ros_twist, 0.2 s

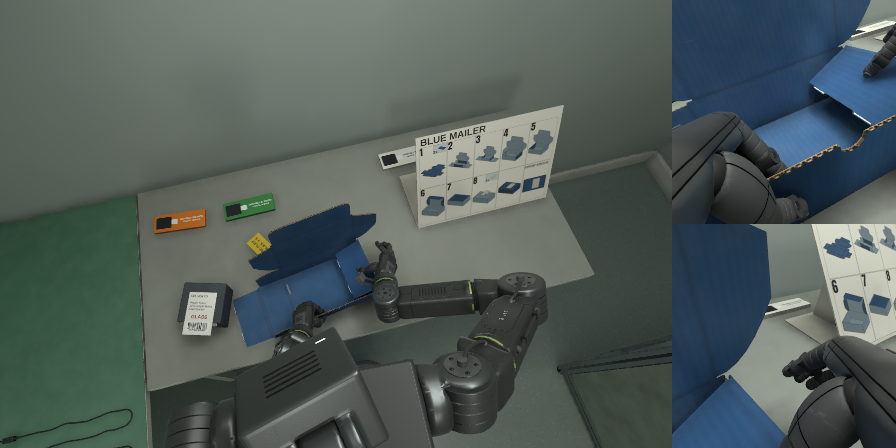R 441 -154 876, 52 40 -76, 67 -74 6, 81, tips 14 -8 103, 17 85 105, 3 90 105, -10 90 102, -23 87 86. L 319 4 841, 12 -46 -88, -99 -14 -7, 0, tips 12 -25 104, 17 -35 103, 4 -34 101, -10 -39 102, -23 -40 91. Base. Camera 90 -31 1947, 40 -4 -92, -17 -98 -3

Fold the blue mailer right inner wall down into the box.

right_twist: {linear: {x: 0.000, y: 0.000, z: 0.000}, angular: {x: 0.00, y: 0.00, z: 0.00}}
right_gripper: {position: 0.080}
right_thumb: {thumb_x: -0.006, thumb_y: 0.001, thumb_z: 0.001}
right_index: {index_x: 0.000, index_y: 0.000, index_z: 0.000}
right_middle: {middle_x: 0.000, middle_y: 0.000, middle_z: 0.000}
right_ring: {ring_x: 0.000, ring_y: 0.000, ring_z: 0.000}
right_little: {little_x: 0.000, little_y: 0.000, little_z: 0.000}
left_twist: {linear: {x: 0.000, y: 0.000, z: 0.000}, angular: {x: 0.00, y: 0.00, z: 0.00}}
left_gripper: {position: 0.000}
left_thumb: {thumb_x: 0.000, thumb_y: 0.000, thumb_z: 0.000}
left_index: {index_x: 0.000, index_y: 0.000, index_z: 0.000}
left_middle: {middle_x: 0.000, middle_y: 0.000, middle_z: 0.000}
left_ring: {ring_x: 0.000, ring_y: 0.000, ring_z: 0.000}
left_little: {little_x: 0.000, little_y: 0.000, little_z: 0.000}
cmd_vel: {linear: {x: 0.000, y: 0.000}, angular: {z: 0.00}}
